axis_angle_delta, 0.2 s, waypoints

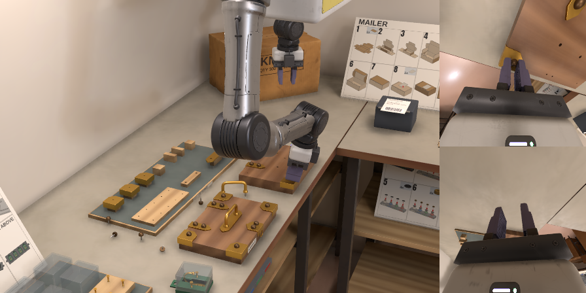R 197 -400 948, 0 0 -100, -86 -50 0, 30. L -7 39 850, 22 -2 -98, 30 -95 9, 11. Base. Camera -539 1464 1648, 42 -80 -43, -89 -46 -1

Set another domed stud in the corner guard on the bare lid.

right position: 0.0 0.0 0.0; rotation: -0.02 -0.38 0.92 0.1
left position: 0.1 0.1 -0.2; gripper: 0.7
base: 0.0 0.0 0.0
